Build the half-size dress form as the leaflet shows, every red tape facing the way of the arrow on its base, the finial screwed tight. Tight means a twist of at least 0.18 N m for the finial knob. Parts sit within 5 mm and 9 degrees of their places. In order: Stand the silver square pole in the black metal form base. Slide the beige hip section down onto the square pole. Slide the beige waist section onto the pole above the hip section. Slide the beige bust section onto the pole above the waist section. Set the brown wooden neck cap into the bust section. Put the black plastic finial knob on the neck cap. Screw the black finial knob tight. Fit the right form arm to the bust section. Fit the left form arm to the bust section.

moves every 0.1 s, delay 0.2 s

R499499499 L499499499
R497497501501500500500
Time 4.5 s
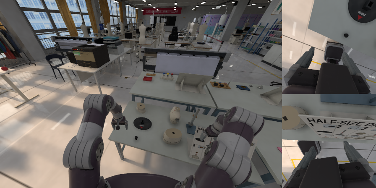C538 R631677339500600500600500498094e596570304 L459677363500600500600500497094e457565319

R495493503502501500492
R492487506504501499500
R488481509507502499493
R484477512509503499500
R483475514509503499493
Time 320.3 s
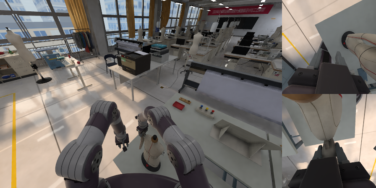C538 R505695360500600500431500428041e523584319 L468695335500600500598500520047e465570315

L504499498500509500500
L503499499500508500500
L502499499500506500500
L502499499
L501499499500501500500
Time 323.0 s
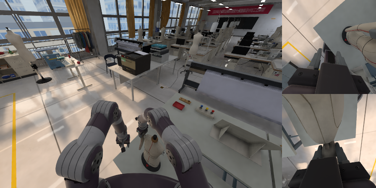C538 R505701361499600501431500428041e523588321 L470694335500600500600500501047e466570314

R500503499
R501504499
R501499498
hold
hold
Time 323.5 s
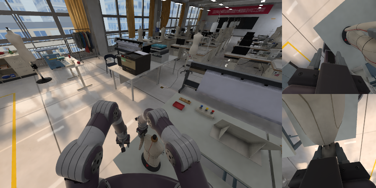C538 R505702361500600501431500428041e522590321 L470694335500600500600500501047e466570314

hold
hold
hold
R501499499500500500515
R501499499500500500505
hold
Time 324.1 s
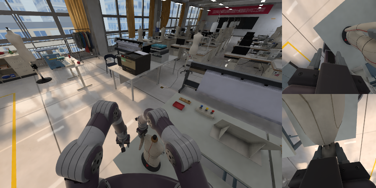C538 R505702361499600501431500428042e522589321 L470694335500600500600500501047e466570314

hold
R500499499500500500519
hold
hold
hold
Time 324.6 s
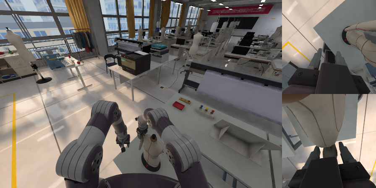C538 R505702361500600501431500428065e522590321 L470694335500600500600500501047e466570314

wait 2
R500493499
R499486499500500500505
R499479500
R499472500500499500500
R499466499
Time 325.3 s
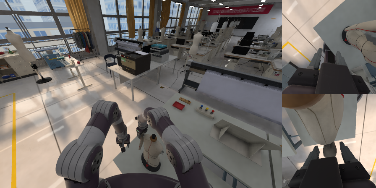C538 R504698361499600501431500428070e522587320 L470694335500600500600500501047e466570314

R501463499
R510464501
R520466505
R532469508
R542473507
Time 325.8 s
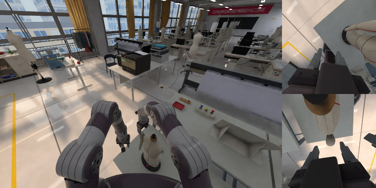C538 R507680362499600501431500427070e526575316 L470694335500600500600500501047e466570314

R545479501
R543485494499500499500
R541489489
R541491485
R541493482
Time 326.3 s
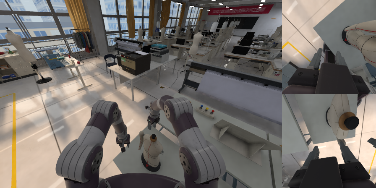C538 R528668363499600501431500427070e538565312 L470694335500600500600500501047e466570314

R543494480
R545494478
R544496478
R542497477
R540498477
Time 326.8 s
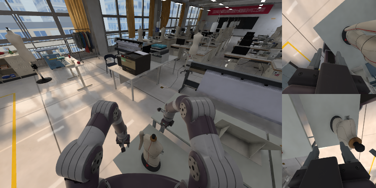C538 R551664353499600501431500427070e550557306 L470694335500600500600500501047e466570314

R539500476
R538502475
R537503473
R536503471
R535504470
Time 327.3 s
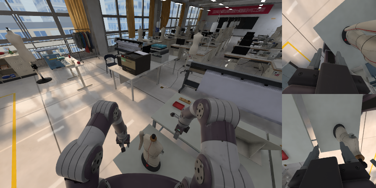C538 R573665341499600501431500427070e561554298 L470694335500600500600500501047e466570314

R535504469
R534505468
R533506467
R533506466
R532507467
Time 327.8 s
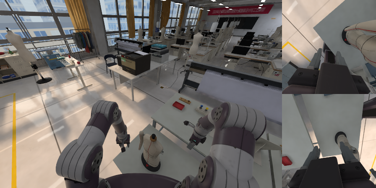C538 R592667325499600501431500427070e570553291 L470694335500600500600500501047e466570315

R532507466
R532506466
R531506466
R530507466
R529507466
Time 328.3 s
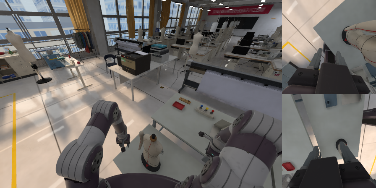C538 R610671308499600501431500427070e581554284 L470694335500600500600500501047e466570315

R529507466
R529507466
R528507464
R527506462
R526506462
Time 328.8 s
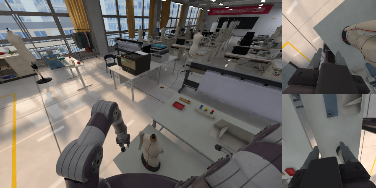C538 R626675290499600501431500427070e592558276 L470694335500600500600500501047e466570315

R525508462
R525508461
R524508460
R523509459
R522510459
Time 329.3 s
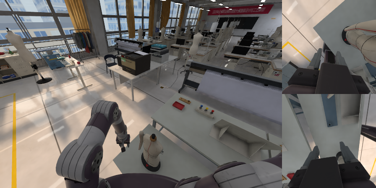C538 R641680270499600501431500427070e602563265 L470694335500600500600500501047e465570315

R522511459
R522511460
R521512461
R520513461
R518514462
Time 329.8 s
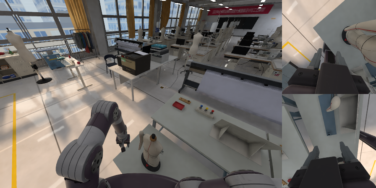C538 R653686248499600501431500427070e611572253 L470694335500600500600500501047e465570315

R517516462
R516519464
R515523466
R513524468
R509522472
